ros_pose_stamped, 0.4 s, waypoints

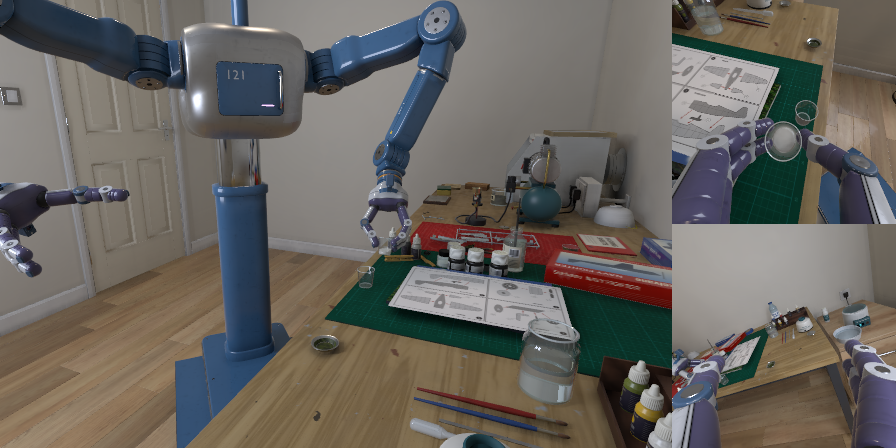R 582 -315 951, 62 77 -14, 69 -62 -37, 126, tips 0 -75 146, 12 74 147, -12 74 147. L 453 227 825, 59 -37 -72, -53 -85 0, 24, tips 0 22 145, 12 -19 146, -12 -20 147. Camera 1170 -185 1086, -89 37 -26, 38 93 0
right_pose: {position: {x: 0.5824, y: -0.3155, z: 0.9511}, orientation: {x: -0.731, y: -0.191, z: -0.527, w: 0.390}}
right_gripper: {position: 0.1261}
right_thumb: {thumb_x: 0.0000, thumb_y: -0.0749, thumb_z: 0.1456}
right_index: {index_x: 0.0115, index_y: 0.0736, index_z: 0.1467}
right_middle: {middle_x: -0.0115, middle_y: 0.0736, middle_z: 0.1467}
left_pose: {position: {x: 0.4529, y: 0.2272, z: 0.8250}, orientation: {x: 0.892, y: -0.254, z: 0.360, w: 0.103}}
left_gripper: {position: 0.0239}
left_thumb: {thumb_x: 0.0000, thumb_y: 0.0217, thumb_z: 0.1448}
left_index: {index_x: 0.0115, index_y: -0.0188, index_z: 0.1460}
left_middle: {middle_x: -0.0115, middle_y: -0.0198, middle_z: 0.1465}

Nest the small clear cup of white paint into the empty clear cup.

right_pose: {position: {x: 0.5823, y: -0.3147, z: 0.9511}, orientation: {x: -0.731, y: -0.191, z: -0.527, w: 0.389}}
left_pose: {position: {x: 0.4536, y: 0.2270, z: 0.8271}, orientation: {x: 0.892, y: -0.254, z: 0.360, w: 0.104}}
left_gripper: {position: 0.0094}
left_thumb: {thumb_x: 0.0000, thumb_y: 0.0180, thumb_z: 0.1440}
left_index: {index_x: 0.0115, index_y: -0.0158, index_z: 0.1452}
left_middle: {middle_x: -0.0115, middle_y: -0.0159, middle_z: 0.1455}
